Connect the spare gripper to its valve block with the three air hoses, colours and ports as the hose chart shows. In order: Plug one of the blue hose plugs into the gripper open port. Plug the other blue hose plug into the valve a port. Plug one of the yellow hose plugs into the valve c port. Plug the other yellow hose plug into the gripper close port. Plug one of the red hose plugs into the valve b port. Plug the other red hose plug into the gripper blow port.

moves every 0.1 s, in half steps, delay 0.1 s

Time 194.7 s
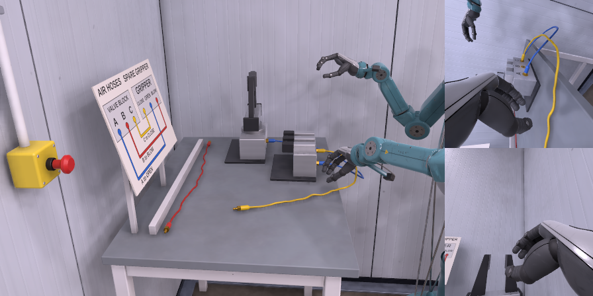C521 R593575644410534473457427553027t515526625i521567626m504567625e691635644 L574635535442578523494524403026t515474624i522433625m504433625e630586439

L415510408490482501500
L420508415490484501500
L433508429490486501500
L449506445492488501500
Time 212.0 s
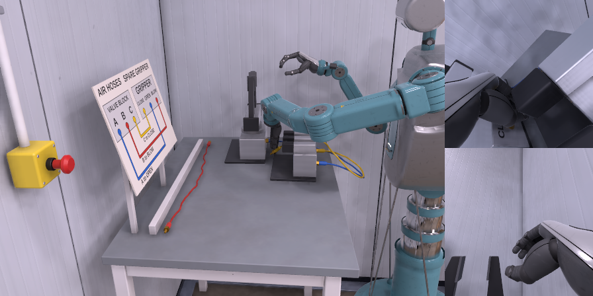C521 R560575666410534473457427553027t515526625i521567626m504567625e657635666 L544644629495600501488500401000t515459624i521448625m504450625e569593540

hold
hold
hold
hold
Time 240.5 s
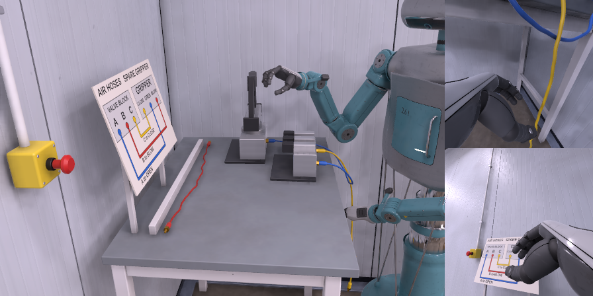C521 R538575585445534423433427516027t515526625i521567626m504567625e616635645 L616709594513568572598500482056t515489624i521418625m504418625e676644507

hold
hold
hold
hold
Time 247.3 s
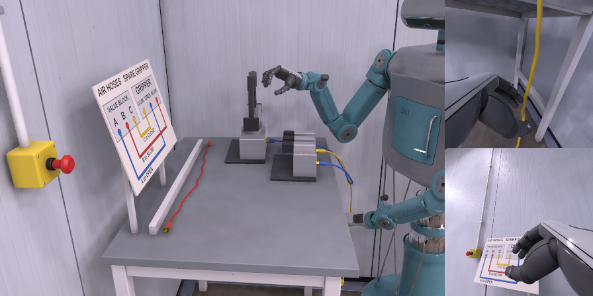C521 R538575585445534423433427516027t515526625i521567626m504567625e616635645 L618722606513568572598500482036t515478624i521427625m504427625e665642522

L501512510t500492499i500505499m500503499
Lt500499500i500500501m500501500
Lt500496500i500503500m500502500
Lt500505501i500498501m500500501
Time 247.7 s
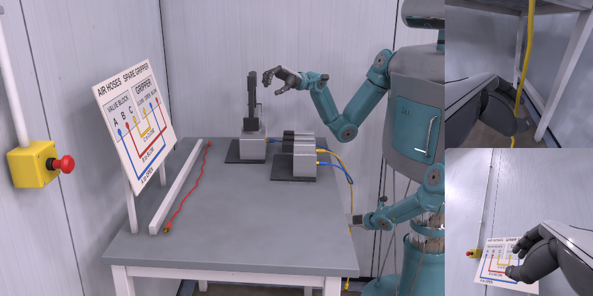C521 R538575585445534423433427516027t515526625i521567626m504567625e616635645 L618724607513568572598500482029t515473624i521430625m504429625e662640528

Lt500498501i500504500m500504501
Lt500497500i500504500m500505500
Li500505500m500506500
Lt500495500i500505500m500506500
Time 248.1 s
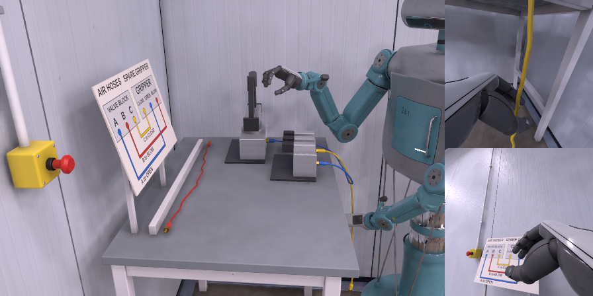C521 R538575585445534423433427516027t515526625i521567626m504567625e616635645 L618724607513568572598500482024t515472624i521433625m504433626e662640528

Li500505500m500505500
Lt500497500i500505500m500506500
Lt500496500i500505500m500506500
Lt500496500i500505500m500506500
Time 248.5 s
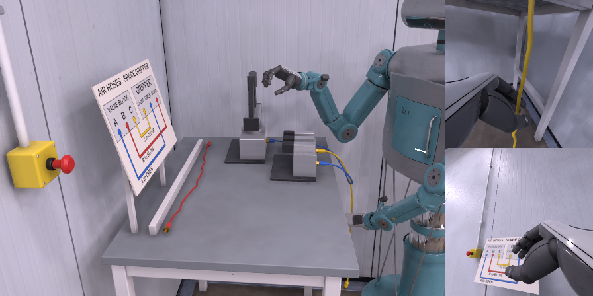C521 R538575585445534423433427516027t515526625i521567626m504567625e616635645 L618724607513568572598500482014t516468624i521439626m504440626e662640528

Lt500496500i500506500m500506500
Lt500496500i500506500m500506500
Lt499496500i500506500m500506500
Lt499496500i500506499m500506499
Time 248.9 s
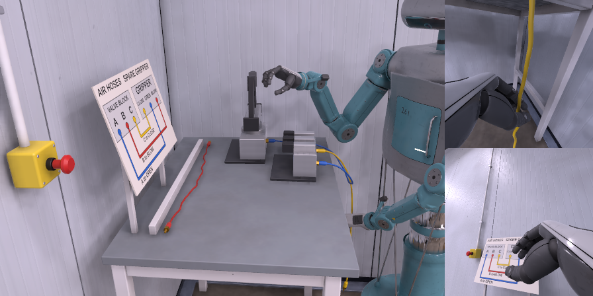C521 R538575585445534423433427516027t515526625i521567626m504567625e616635645 L618724607513568572598500482002t516463624i521445626m504447626e662640528

Lt500495500i500506499m500506499
Lt500495500i500505499
Lt500494500i500504499
Lt500493499
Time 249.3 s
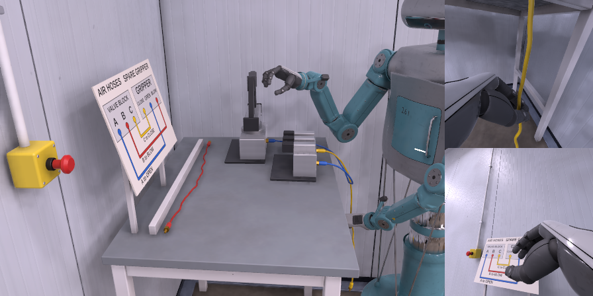C521 R538575585445534423433427516027t515526625i521567626m504567625e616635645 L618724607513568572598500482000t515461625i521450626m504451626e662640528

Lt500492499
Lt501491497i499505498m500504498
Lt502485494i499509496m501506497
Lt502478492i498514494m501508496
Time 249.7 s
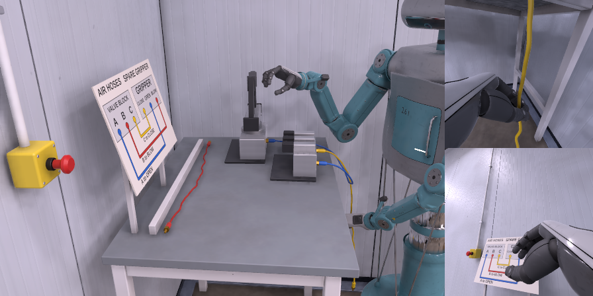C521 R538575585445534423433427516027t515526625i521567626m504567625e616635645 L618724607513568572598500482000t515460626i521450625m504451626e662640528

Lm501508496
hold
hold
Li496509496
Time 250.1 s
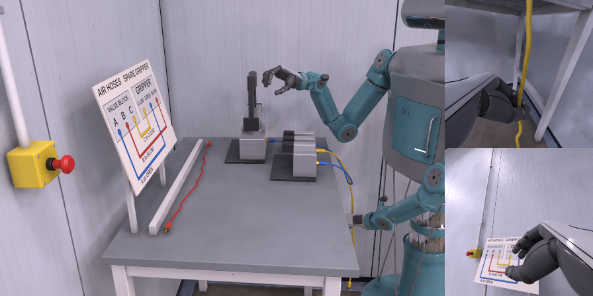C521 R538575585445534423433427516027t515526625i521567626m504567625e616635645 L618724607513568572598500482000t514459625i523454624m504451626e662640528

hold
hold
Li500512495
hold
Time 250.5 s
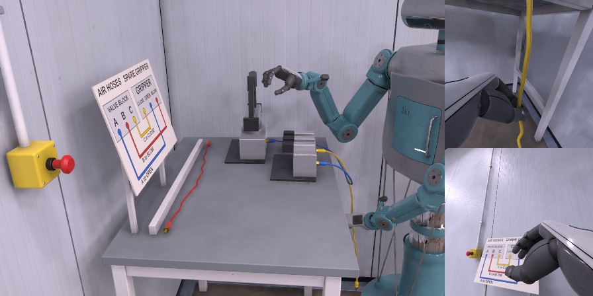C521 R538575585445534423433427516027t515526625i521567626m504567625e616635645 L618724607513568572598500482000t513459625i518451625m504452626e662640528

hold
hold
hold
hold
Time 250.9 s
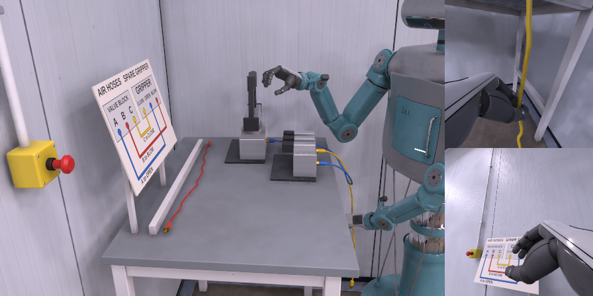C521 R538575585445534423433427516027t515526625i521567626m504567625e616635645 L618724607513568572598500482000t514459625i520452625m504452626e662640528

hold
hold
hold
hold
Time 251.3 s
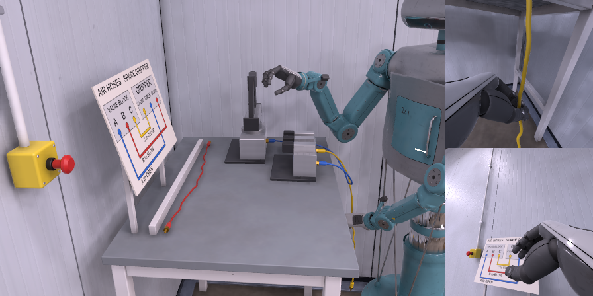C521 R538575585445534423433427516027t515526625i521567626m504567625e616635645 L618724607513568572598500482000t514459625i520452625m504452626e662640528

hold
hold
hold
hold
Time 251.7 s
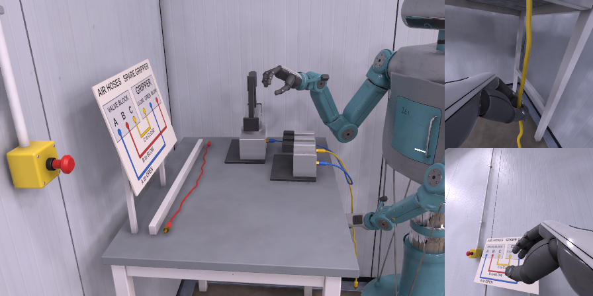C521 R538575585445534423433427516027t515526625i521567626m504567625e616635645 L618724607513568572598500482000t514459625i520452625m504452626e662640528

hold
hold
hold
hold
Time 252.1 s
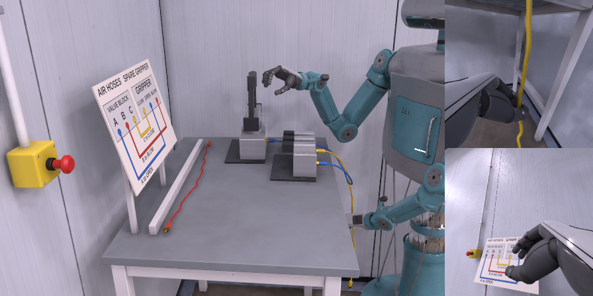C521 R538575585445534423433427516027t515526625i521567626m504567625e616635645 L618724607513568572598500482000t514459625i520452625m504452626e662640528

hold
hold
hold
hold
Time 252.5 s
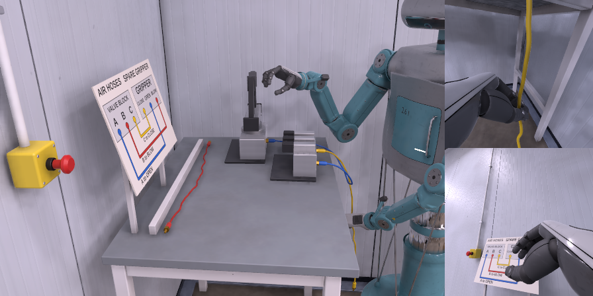C521 R538575585445534423433427516027t515526625i521567626m504567625e616635645 L618724607513568572598500482000t514459625i520452625m504452626e662640528

hold
hold
hold
hold
